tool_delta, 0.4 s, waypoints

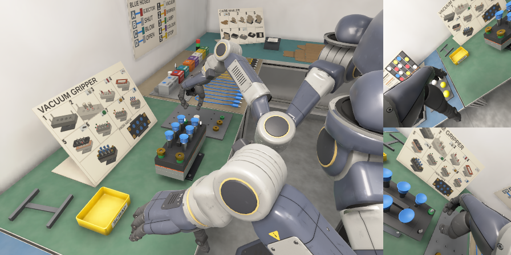R 3 445 776, 0 100 0, -94 0 33, 30, tips 15 24 124, 23 69 126, 7 69 125, -10 40 66, -21 39 59. L -30 412 247, 0 100 0, 92 0 -40, 96, tips 15 12 123, 21 -106 124, 4 -106 125, -13 -107 122, -28 -104 102. Base. Camera 1411, 0 57 82, 100 0 0

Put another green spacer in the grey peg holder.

R537515514500500500501t500500500i500500500m500500500r500500499l500500499 L500500500 B500500500
